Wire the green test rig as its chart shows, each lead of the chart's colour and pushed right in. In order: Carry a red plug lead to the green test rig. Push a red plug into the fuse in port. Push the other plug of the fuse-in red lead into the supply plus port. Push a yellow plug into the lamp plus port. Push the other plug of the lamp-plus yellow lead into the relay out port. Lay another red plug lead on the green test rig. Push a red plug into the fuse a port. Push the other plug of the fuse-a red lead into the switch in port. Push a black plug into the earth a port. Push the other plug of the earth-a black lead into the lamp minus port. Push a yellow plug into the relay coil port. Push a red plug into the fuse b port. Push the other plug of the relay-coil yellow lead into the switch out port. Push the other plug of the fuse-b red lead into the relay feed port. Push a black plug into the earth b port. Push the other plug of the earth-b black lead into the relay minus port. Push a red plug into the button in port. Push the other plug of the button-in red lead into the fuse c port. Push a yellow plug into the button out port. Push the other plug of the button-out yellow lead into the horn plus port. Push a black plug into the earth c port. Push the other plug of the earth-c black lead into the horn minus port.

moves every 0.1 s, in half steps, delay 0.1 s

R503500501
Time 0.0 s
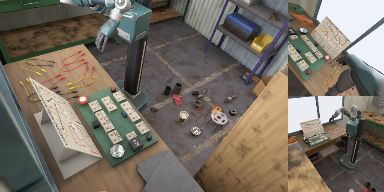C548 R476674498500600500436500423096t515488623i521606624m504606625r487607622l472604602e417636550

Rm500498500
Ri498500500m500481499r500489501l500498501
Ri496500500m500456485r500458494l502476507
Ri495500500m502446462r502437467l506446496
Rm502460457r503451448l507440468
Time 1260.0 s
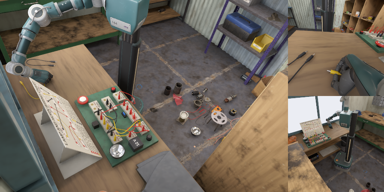C548 R376752501496589545600500509001t518534605i519557606m507544572r490540564l479539558e377663534

R501502504m500500497r500500497l501500497
Rt500503499i500497499m500500497r500500497
Rt500504499m500500497r500500497l500500498
Ri501496498m500500497r500500497l500500498
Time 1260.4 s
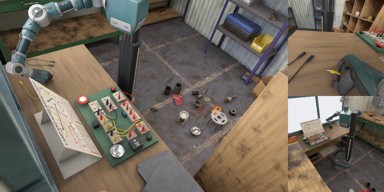C548 R376752501496589545600500509001t518535605i519557607m507544568r490540560l480539555e377663534

Rt500505498i501495498m500500497
R503502501t500506498i501494498m500500497r500501498l500501498
Rt500507497i501493497m500500497
Rm500501498r500501498
R503502503t500508496i501493497r499501499l500501499
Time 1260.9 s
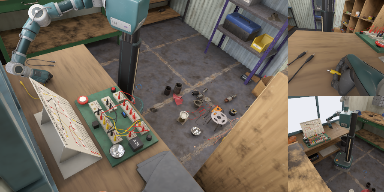C548 R376752501496589545600500509000t518535605i519556607m507544563r490541557l479540552e377663534

Rr499501499
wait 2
R503498501r500501499l500501499
R503496503
R501494502
R501490502t501505498i501495498
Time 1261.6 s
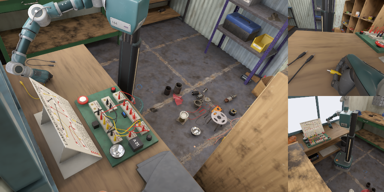C548 R376752501496589545600500509001t518535606i519556607m507545563r490542556l478542551e377663534

R502486499t500503499i500497499r500501500
R504486501l500500501
R504484501m500500501r500500501
R504482501
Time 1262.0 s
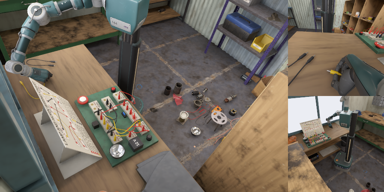C548 R376749501496589545600500509001t518535606i518557608m507545563r490543556l478542551e377661535

R504478501
R504476501
R503472501
R501468502502502499500
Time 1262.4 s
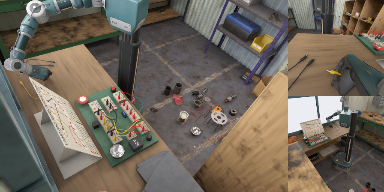C548 R376744500496589545600500509001t517535606i518557608m507545564r490543557l478542551e375658537

R501462502504502499500
R502456499
R502450499503502501500e493472504
R500444500504502501500
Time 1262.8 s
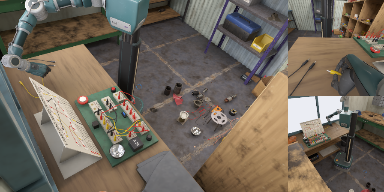C548 R376737500497588546600500508001t517535606i518557608m507545564r490543557l478542551e374656538

R499440496504502501500
R497438492504502501500
R495434491504502501500
R496432493506502500500
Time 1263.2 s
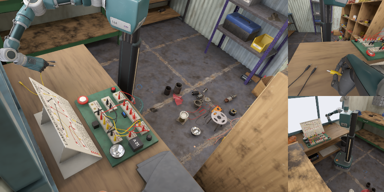C548 R375725499497587549600500506001t517535606i518557608m507545564r490543557l478542551e372649540

R498426494506502500500e498468501
R501420496506502500500
R501412497506504500500
R504408499506504500500e496464508
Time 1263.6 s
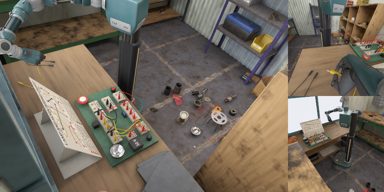C548 R374710498498585552600500505001t517535606i518557608m507545564r490543557l478542551e371643541

R504402501506504500500
R504396501509506501500e501456504
R506398498509506501500t501504498i501496498e506440494
R508398493508506499500t501505498i501495498e518414479
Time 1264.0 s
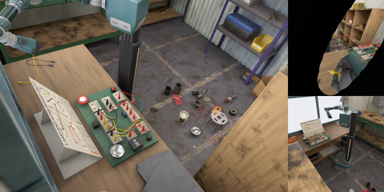C548 R374689498499582557600500501001t517535606i518557608m507545564r490543557l478542551e371635543

R511402490508504499500t501504498i501496498m500500499r500500499e529396467
R514408491509504501500e540394463
R524410496506506500500m499500500r499500500e538406476
R539414504504506501500i500497498m500500501r500500501e530428500
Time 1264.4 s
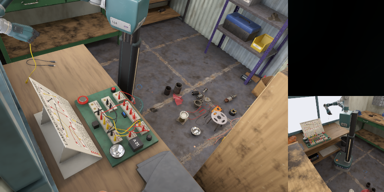C548 R377670496501579561600500498001t518535606i519556608m507545563r490543556l478542551e376615538

R563426512502506499500e508458529
R584442516502506499500e488488546
R591464513i501496498e481512543
R589484508500504500500t501505498r500500499e481522530
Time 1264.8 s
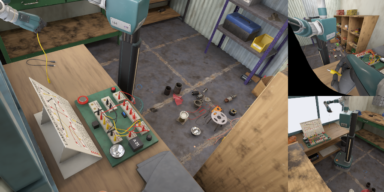C548 R390655498504579562600500494001t518535606i519557608m507545564r490542557l478542552e378604543

R590498505500504500500i501495497m500500499e483530518
R589504506500504500500t501506498i501494497e484532514
R589504508500504500500t500507497i501493496r500501499e484534510
R588500510t500508496i501492496
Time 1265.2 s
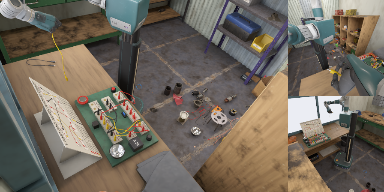C548 R408655499504579562600500492000t519535606i519556608m507545563r490542556l478542551e375609548

R585498509499504498500l500500499e492524501
R580500506499504498500
R573502505499506498500
R572500505
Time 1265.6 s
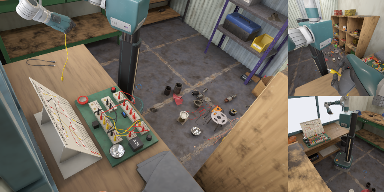C548 R424655501506579562600500490000t518535606i519556608m507545563r490543556l478542551e374612548

R565500503e500506487
R556502502500502500500e499514485
R549504500t501507497
R545504502500502500500t500505498i501495497e500516487
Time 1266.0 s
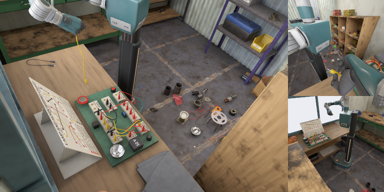C548 R436655501507578562599500489000t518535606i519556608m507545563r490543556l478542551e374613545

R544504504t500503499i501496498e496522489
R538506506500502500500r500500501l501500501
R533506504m500500501
R530506502r500499501e499512490
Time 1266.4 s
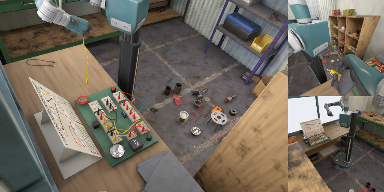C548 R444656502507578562599500488001t518535606i519556608m507545563r490543556l478542551e374616541

R528504501
R525504500e499518490
R521504499498502501500
R516504499
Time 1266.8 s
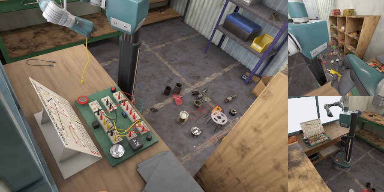C548 R449657502508578562599500488001t518535606i519556608m507545564r490542557l478542551e375618539

R513502500
R513502500
R511502501
R509500501
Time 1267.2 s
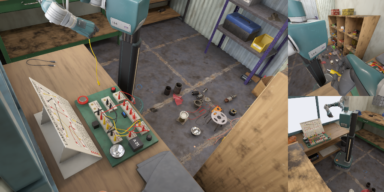C548 R451658501508579561599500487001t518535606i519556608m507545564r490542557l478542551e375619537

R507500502
hold
hold
hold
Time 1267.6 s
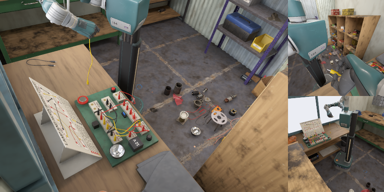C548 R452658501508579561599500487001t518535606i519556608m507545564r490542557l478542551e375619537

hold
hold
hold
hold
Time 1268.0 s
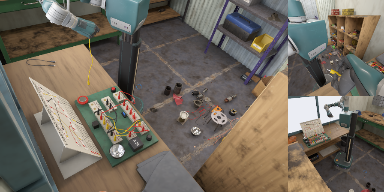C548 R452658501508579561599500487001t518535606i519556608m507545564r490542557l478542551e375619537

hold
hold
hold
hold
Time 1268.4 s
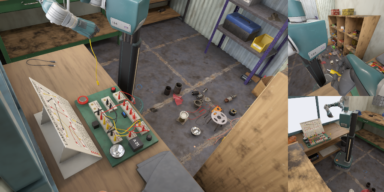C548 R452658501508579561599500487001t518535606i519556608m507545564r490542557l478542551e375619537

hold
hold
hold
hold
